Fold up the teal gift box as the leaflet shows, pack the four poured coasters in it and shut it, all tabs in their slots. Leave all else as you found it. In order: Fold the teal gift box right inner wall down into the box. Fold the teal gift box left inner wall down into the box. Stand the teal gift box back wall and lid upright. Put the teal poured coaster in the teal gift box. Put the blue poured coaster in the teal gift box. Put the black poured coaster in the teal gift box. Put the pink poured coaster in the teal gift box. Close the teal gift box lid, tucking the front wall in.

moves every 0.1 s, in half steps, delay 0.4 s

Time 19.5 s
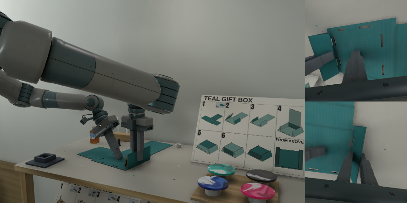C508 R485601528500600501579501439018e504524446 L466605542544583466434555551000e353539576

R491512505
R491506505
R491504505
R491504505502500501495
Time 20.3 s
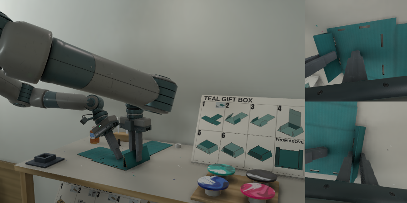C508 R484602529501600500579499438019e502525448 L466605542544584467434555551000e353539576

hold
hold
R495504503502500504515
R500504500
R505504497502500504497
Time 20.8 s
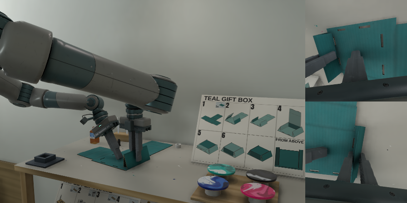C508 R484602529501600499579498438017e502525448 L466605542544584467434555551000e353539576

R513502493
L499526494
hold
R502502501
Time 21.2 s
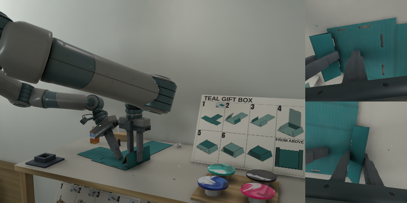C508 R483602530501600500579499439033e502525448 L466605542544583466434555551000e353539576

R500502503
R496502505
R495502506
R492500507
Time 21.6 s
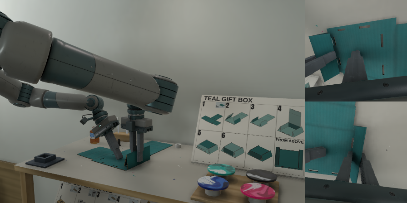C508 R485602529500600500579500438020e503525447 L466605542544583466434555551000e353539576

R491500508
R491500508
R491500508502500501495
R491500505
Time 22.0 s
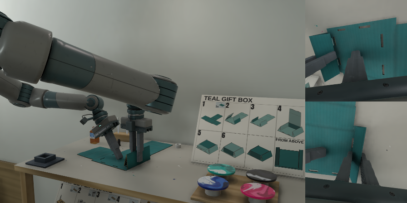C508 R484602529500600500579500438021e503525447 L466605542544583467434555551000e353539576

R489498507
hold
R488498508
hold
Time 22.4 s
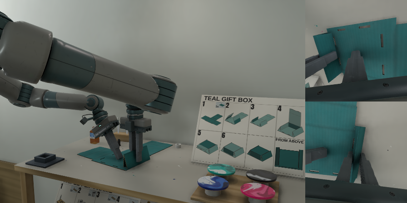C508 R484602530501600499579499438019e502525448 L466605542544584467434555551000e353539576

hold
R493498505503498502505
R498500499
R505500494
R509500492502500501496
R509500492
hold
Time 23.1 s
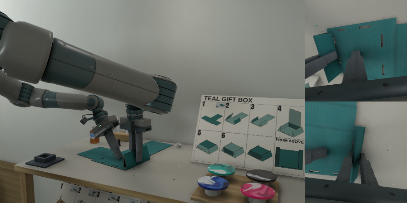C508 R484602530501600499579499438023e502525448 L466605542544584467434555551000e353539576

R501500498
R498500499
R496500502
R495500503
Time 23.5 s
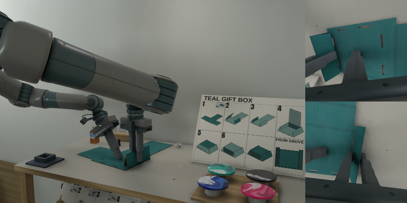C508 R484602529501600500579499439021e503525447 L466605542544583466434555551000e353539576

R493500505
R492502507
R492502507
R491502505500500503495
R491500505
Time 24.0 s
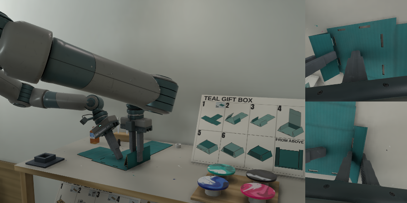C508 R484602529501600500579499439022e503525447 L466605542544583466434555551000e353539576

R489500507
R487500507
R485500509
R485500509503500502500
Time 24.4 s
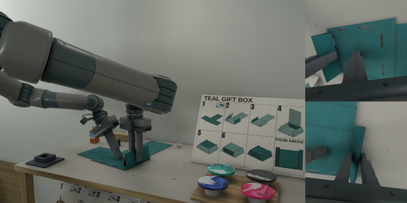C508 R484602529501600500579499438018e502525448 L466605542544583467434555551000e353539576

hold
hold
hold
R492498504502500504503
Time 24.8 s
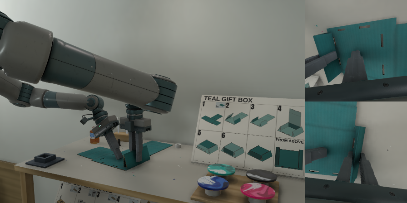C508 R484602529501600499579498438019e502524448 L466605542544584467434555551000e353539576

R498498499
R502496497
R508496493
hold
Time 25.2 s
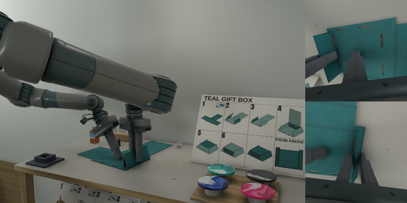C508 R484602529502600499579498438019e502524448 L466605542544584467434555551000e353539576

R502498497502500501500
R496498502
R493500505
R489500507e493510509
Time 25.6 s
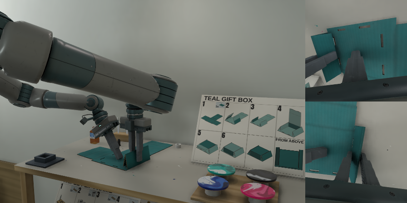C508 R484602529501600500579499438022e502524447 L466605542544583466434555551000e353539576

R488500508
R488500508
R490500510
R491500508
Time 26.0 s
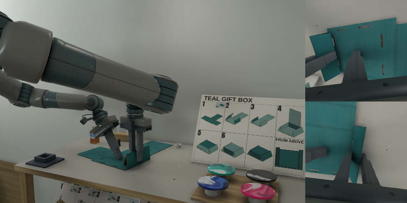C508 R484602529501600500579500438023e503524447 L466605542544583466434555551000e353539576

R491500508502500501492
R492500507503500502493
hold
hold
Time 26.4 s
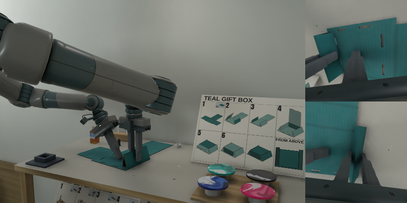C508 R483602530501600500579499438023e502525448 L466605542544583467434555551000e353540576

R489500507
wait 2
R487498510503498505503
R486494512507498508507
R484482513508500512500
R483472515512500514500
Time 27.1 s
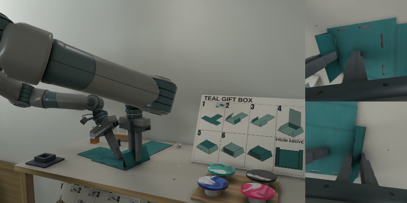C508 R483602530501600499579499438019e502525448 L466605542544584467434555551000e353540576

R479464517513500516500
R479464517513500516500
R480468515512500514500
R486474512507500511505
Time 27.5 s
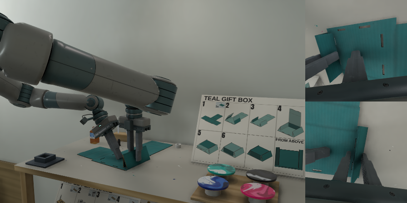C508 R482601530499600501579501438028e502525447 L466605542544583467434555551000e353540576

R491468508505500507500
R498462506505500507478 L499520494
R495468506510500510500 L494496498
R483482512513500518470 L483470505505500507521
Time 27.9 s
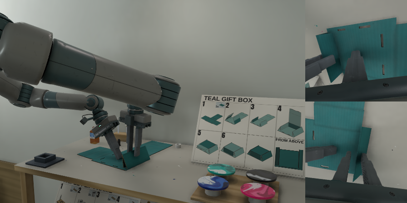C508 R481596532492599507578510439027e504525445 L466605542544584467434555551000e353540576

R460508527524500531500 L452452518513500518500
R446528536532500541500 L411446534524500531533
R449554536535500543500 L381454546530500539500e484424533
R462568531533502539500 L364472553535500543510e481428531
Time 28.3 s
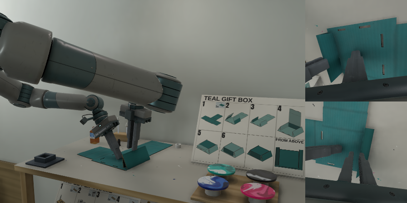C508 R479590534488599510578516439009e505523444 L466604542544583466434555551000e353540576

R477568520524502527500 L363494557533500542500
R486562512 L374508558529500538500
R491548505506500505500 L398520552520500529500
R492538501 L422526543515500520500
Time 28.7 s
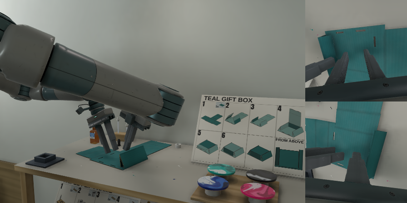C508 R472594539468591524572540444000e504532438 L455597547531592476427539556041e351531581

R491532485 L454520525
R489532468 L479512514
R488530447
R485528429
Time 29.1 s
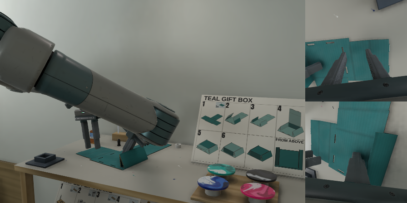C508 R469604542457584534566555449000e501542434 L433598556510599492421513560051e345523584

R487530420 L500498497
R487532423
R491532441
R494532459
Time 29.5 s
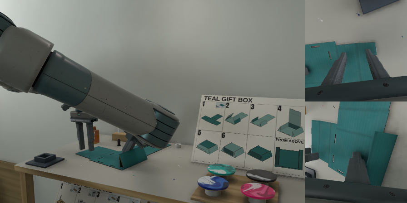C508 R468605541457583536566556450000e502543431 L427600560506600496421508561051e342523585

R497532482
R497532498
hold
R498530499
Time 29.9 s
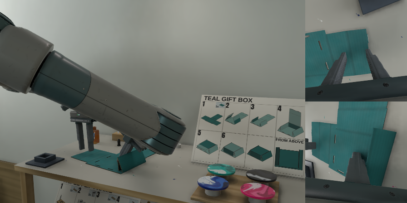C508 R467604532457583537566556450000e504544422 L427600559506600496421507561051e342523585

hold
hold
hold
hold
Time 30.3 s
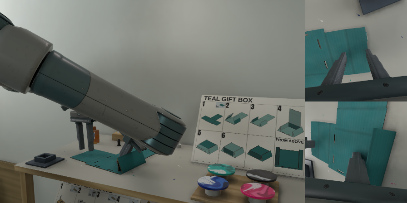C508 R467605530457583536566556450000e504544422 L427600559506600496421507561051e342523584

hold
L502500501
R498530499
hold
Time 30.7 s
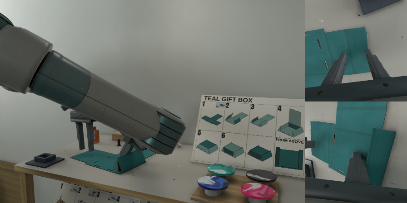C508 R467605530457583535566556449000e504544423 L427600559506600496421507561051e342523584

hold
L488504506499498502500
L477508510499496502500
L473510512
L480510509
L489512507
L498516503
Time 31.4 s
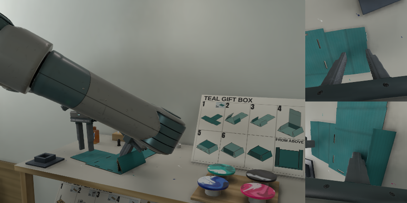C508 R467605530456583534566556449000e504544423 L427600560506600496421507560051e342523585

L503520500
L508522496
L511518493
L513512490
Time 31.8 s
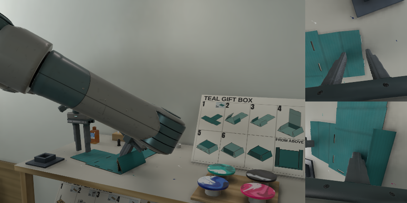C508 R467605530456583534566556449000e504544423 L423602561506600495420507559051e338524585

L517506488
L521506483
L520504485
L514502488
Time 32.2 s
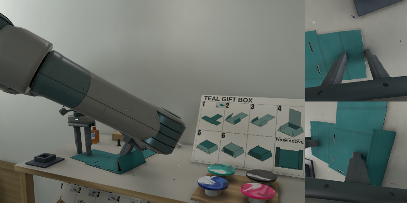C508 R467605530456583534566556449000e504544423 L424605560505600496420507559052e339526584

L512498489
L512494489
L512490489
L512488489
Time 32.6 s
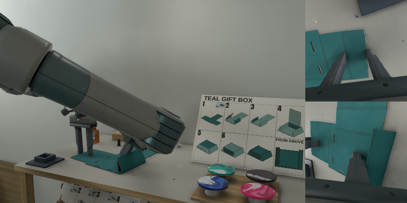C508 R467605530456583534566555449000e504544423 L426606560503600497420505559053e343526583

L513484487
L514480486
L515476484e508488503
L517476482
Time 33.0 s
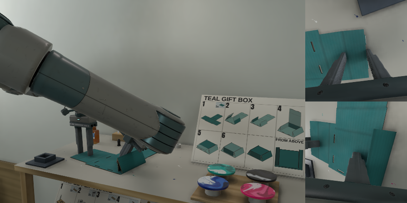C508 R467605530456583534566555449000e504544423 L426605559504600497420505559053e343526584

L521474481
L524474476
L530474472
L532474472
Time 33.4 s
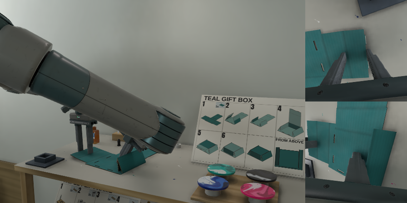C508 R467605530456583534566555449000e504544423 L426602559503600497420504559053e343525584

L535480472
L535486472
L538494471
L538500471
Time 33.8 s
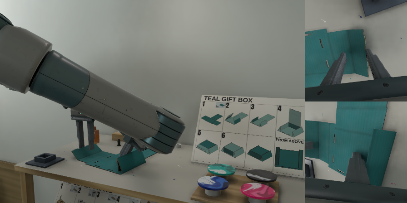C508 R467605530456583534566555449000e504544423 L428597558503600497420504559053e345522585

L536508470
L531514474
L518506481
L499494494
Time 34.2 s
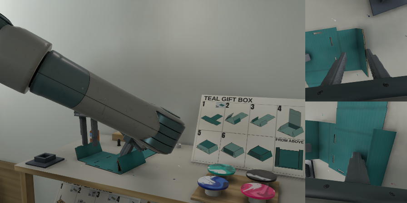C508 R467605530456583534566556449000e504544423 L433593554503600497420504559052e351521584

L470478522500500500500
L440476547503500502471e442472518
L421486565e415470520
L415494568500500500500
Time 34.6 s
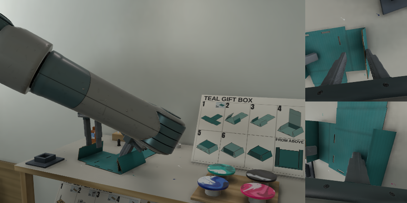C508 R467605530456583534566556449000e504544423 L438594550504600496420506559051e356523583

L424510557495500496500
L438526543493500492500
L460542527492500491500
L479548517493500489500
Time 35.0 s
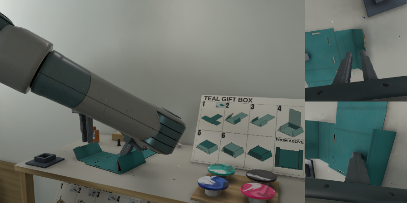C508 R467605530456583534566556449000e504544423 L428590558504600498420504560022e347519585

L492538507493500492500
hold
hold
hold
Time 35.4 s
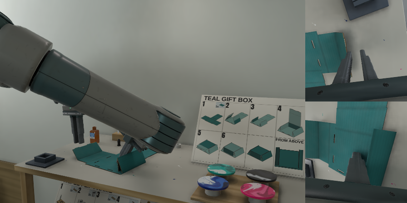C508 R467605530456583534566556449000e504544423 L418595565508599494420510559022e331518586

hold
hold
hold
L501502498
hold
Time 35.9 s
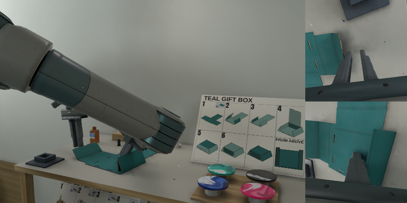C508 R467605530456583534566556449000e504544423 L417598565511599492420514559022e327520585

hold
L516502490
L532504482
L541498477505500507500
L541488477510500510500
L536482477513500516500
L530478478515500517500
L528476481510500513500
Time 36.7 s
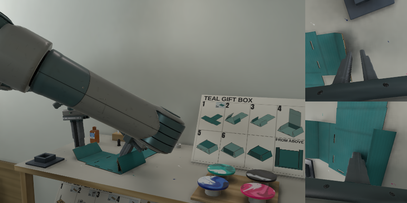C508 R467605530456583534566556449000e504544423 L420599563511599492420513559022e329521585

L528472481
L529472480e544486499
L531470476
L537472473
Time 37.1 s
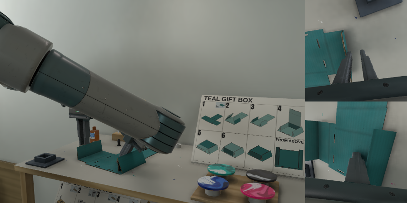C508 R467605530456583534566556449000e504544423 L425596560503600498420504559022e342521585

L541476471500500500524
L537484473
L530496478500500500540
L524508483498500499524
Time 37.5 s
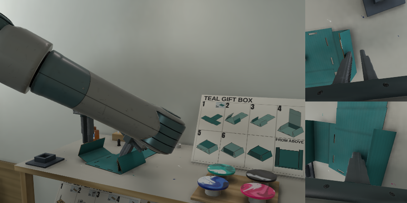C508 R467605530456583534566556449000e504544423 L430591556500600500420500560022e350519585

L520516485
L520524485
L520530485
L517532485
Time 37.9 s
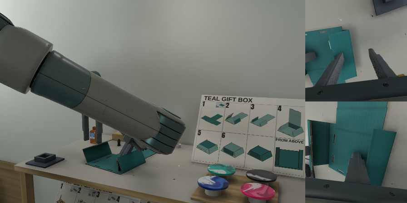C508 R467605530456583534566556449000e504544423 L436588552499600500420499560067e358519584

L513534487502500501488
L512532489
L510530490500500500487
L512526492
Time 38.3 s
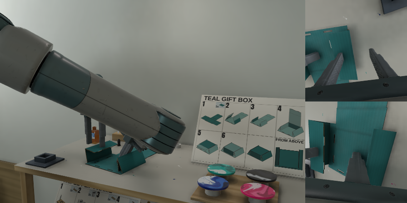C508 R467605530456583534566556449000e504544423 L440592549500600499420500559070e361521582

L511522493500500500486
L512518494
L512516494500500500490
L509512495500500500491
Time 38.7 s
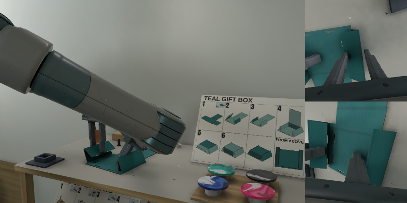C508 R467605530456583534566556449000e504544423 L442597547500600500420500559044e364524580

L505510497
L504508498
L504508498
L505506497
